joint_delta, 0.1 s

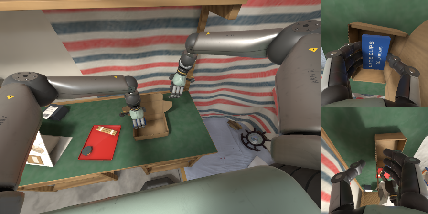R joints 112 33 -120 84 -60 29 -36, 618 -177 1016, 1 26 -96, -100 -1 -1, 40, tips 0 -30 145, 23 28 147, 0 28 147, -23 28 146. L joints 93 15 -112 89 -69 3 -12, 531 58 875, 0 0 -100, 100 8 0, 50, tips 0 35 145, 23 -33 147, 0 -33 147, -23 -33 147. Torso joints 763. Base. Head -10 50. Camera 132 -14 1485, 63 -11 -77, -17 -99 0

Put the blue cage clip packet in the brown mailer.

R501500500500500500500499t500500500i500500500m500500500r500500500 L494436507455496506487485t500486497i500508499m500507499r500508499 B500500500
